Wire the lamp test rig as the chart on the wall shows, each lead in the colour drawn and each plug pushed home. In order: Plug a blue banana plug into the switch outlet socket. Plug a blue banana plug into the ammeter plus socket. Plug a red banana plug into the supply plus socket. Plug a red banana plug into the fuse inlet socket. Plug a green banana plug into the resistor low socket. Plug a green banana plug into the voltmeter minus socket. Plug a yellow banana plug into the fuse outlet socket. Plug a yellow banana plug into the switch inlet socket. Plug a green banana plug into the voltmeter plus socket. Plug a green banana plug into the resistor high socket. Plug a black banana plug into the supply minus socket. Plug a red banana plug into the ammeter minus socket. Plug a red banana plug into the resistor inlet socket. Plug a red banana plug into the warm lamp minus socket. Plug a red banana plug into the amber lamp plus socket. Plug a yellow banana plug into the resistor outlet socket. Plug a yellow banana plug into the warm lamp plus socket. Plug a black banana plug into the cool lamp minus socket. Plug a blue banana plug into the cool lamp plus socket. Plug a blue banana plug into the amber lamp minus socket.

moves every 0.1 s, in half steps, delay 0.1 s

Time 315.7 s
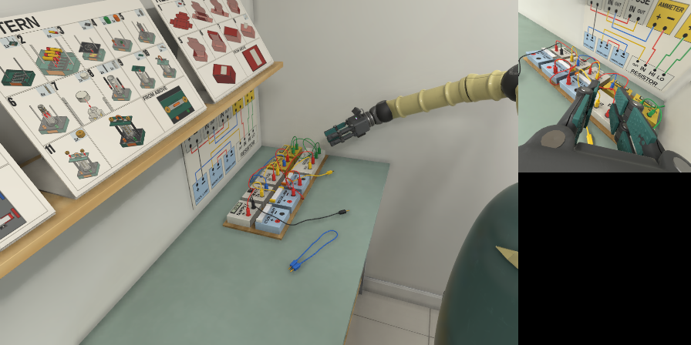C530 R563658592409539489489501599028e687585516

hold
hold
R498498498
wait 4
R498504496502500498500
R493510495502498496500
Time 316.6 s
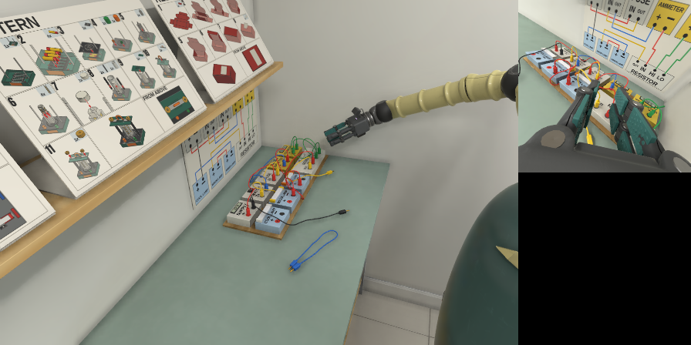C530 R563658592409539489489501599028e687585516

R491516493501496494500
R489522491501496490500
R487528489501496488500
R485532488501496488500e458482504
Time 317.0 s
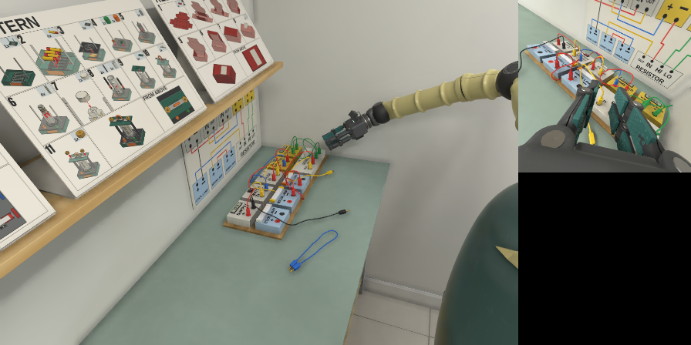C530 R561663591411545487486501599028e683584516

R485538488501494486500
R485542488502494482500
R486546485502494480500e442478502
R488546485504492479500e434476501
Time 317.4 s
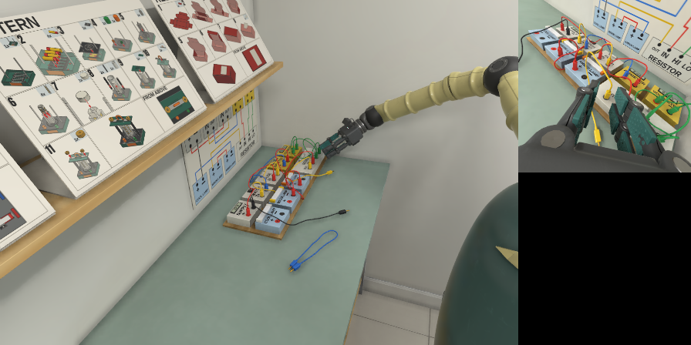C530 R558672588418555484482502598028e674581517

R489546487504492477500e428476500
R491546487503492476500e425478498
R495544488505490473500e423478496
R497544490507490473500e421478492
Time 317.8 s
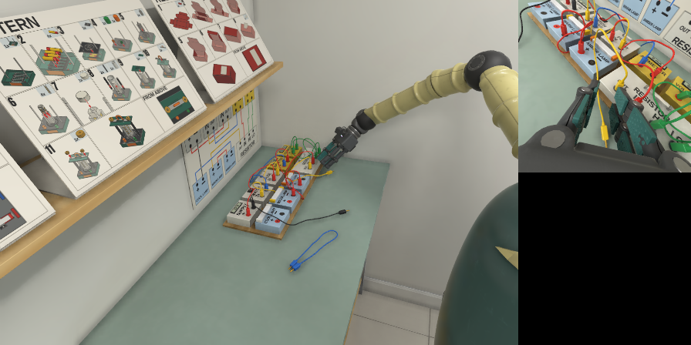C530 R556682586429568481476503597028e659576517

R499540492507492473500e419478490
R501534494507492473500e416480487
R502528498509490473500e416480483
R504524500509490473500e416482481
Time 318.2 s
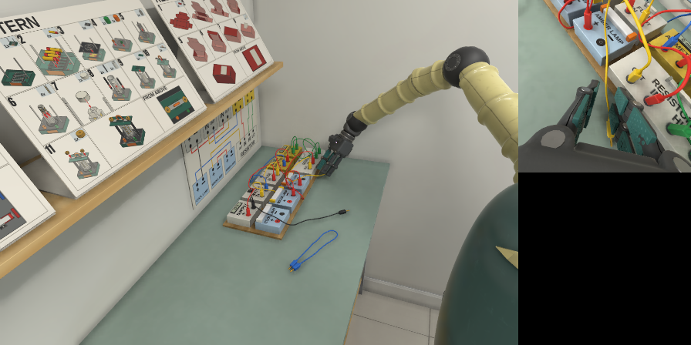C530 R556691585446582480470503595028e642572515

R504518502509492473500e417484479
R504512504511492473500e421486478
R505506506511492475500e421486474
R505504508511492475500
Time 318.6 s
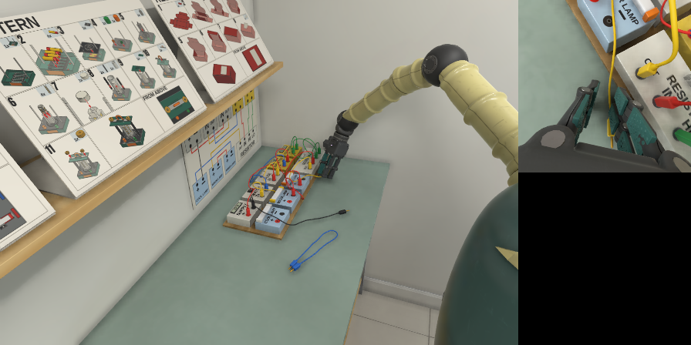C530 R557694585464592484464502593028e624569511

R503502508510492477500e427494474
R501496510510492479500e431496473
R501490510510494481500e437494472
R499488508510494483500e445494474
